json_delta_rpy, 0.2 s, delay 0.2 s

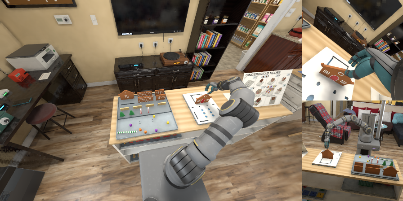R 501 -392 997, 8 9 -99, 99 -11 7, 22, tips 13 22 105, 20 57 106, 5 56 106. Base. Camera 16 144 1554, 64 -11 -76, -17 -98 0

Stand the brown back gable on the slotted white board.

{"arm": {"position": {"x": 5.9, "y": 22.8, "z": -0.4}, "grip": 0.35, "thumb": {"thumb_x": -0.2, "thumb_y": -3.3, "thumb_z": 0.0}, "index": {"index_x": -0.2, "index_y": 3.3, "index_z": 0.1}, "middle": {"middle_x": 0.0, "middle_y": 3.9, "middle_z": 0.0}}}
